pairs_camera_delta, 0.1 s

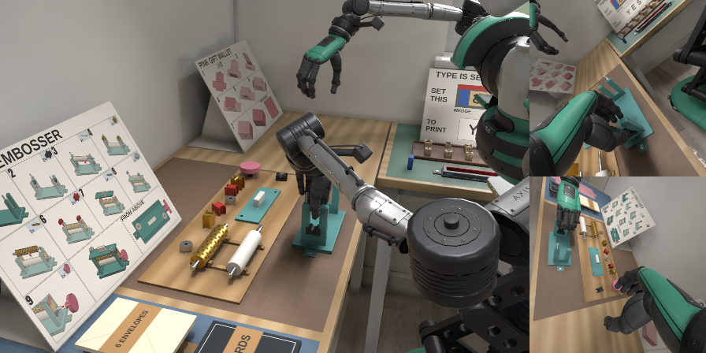R 147 -218 1236, 0 91 42, -84 22 -49, 56, tips 15 11 124, 21 82 126, 4 82 125, -12 83 122, -27 87 109. L 106 61 967, 0 89 46, -32 44 -84, 23, tips 15 -28 124, 21 -65 125, 4 -65 125, -12 -73 121, -27 -82 111. Base. Camera 1295, 1 -91 -42

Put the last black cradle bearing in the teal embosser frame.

R: position x=-29 y=+45 z=+7 rotation rx=+0.1 ry=-14.3 rz=-6.1 grip=-20 thumb thumb_x=+0 thumb_y=+10 thumb_z=+0 index index_x=+0 index_y=-12 index_z=+0 middle middle_x=+0 middle_y=-12 middle_z=+0 ring ring_x=+0 ring_y=-12 ring_z=+0 little little_x=+0 little_y=-12 little_z=+0 | L: position x=-1 y=-40 z=-20 rotation rx=-0.1 ry=+0.1 rz=-0.2 grip=+8 thumb thumb_x=+0 thumb_y=+4 thumb_z=-1 index index_x=+0 index_y=-4 index_z=-1 middle middle_x=+0 middle_y=-4 middle_z=+0 ring ring_x=+0 ring_y=-1 ring_z=+0 little little_x=+0 little_y=-4 little_z=-1 | base forward=+0 left=+0 turn_left=+0.0
